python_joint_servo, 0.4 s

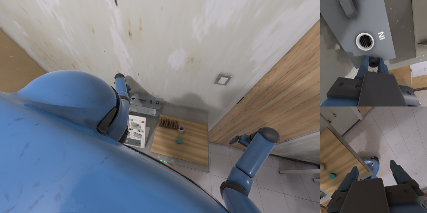R joints 4 20 92 0 -112 -4, 547 -251 216, 0 0 -100, 0 -100 0, 94. L joints 55 43 41 0 -84 -151, 415 700 155, 0 0 -100, -100 9 0, 29. Torso joints 840. Base. Head 38 55. Camera 87 44 936, 45 35 -82, 62 -79 0
right.servo_j([0.076, 0.351, 1.597, 0.000, -1.949, -0.076])
right.gripper.move(0.094)
left.servo_j([0.966, 0.755, 0.721, 0.000, -1.474, -2.631])
left.gripper.move(0.029)
torso.move(0.840)
base.move(0.000, 0.000, 0.000)
head.move(0.663, 0.960)

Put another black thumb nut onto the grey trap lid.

left.servo_j([0.966, 0.756, 0.720, -0.001, -1.473, -2.630])
left.gripper.move(0.045)
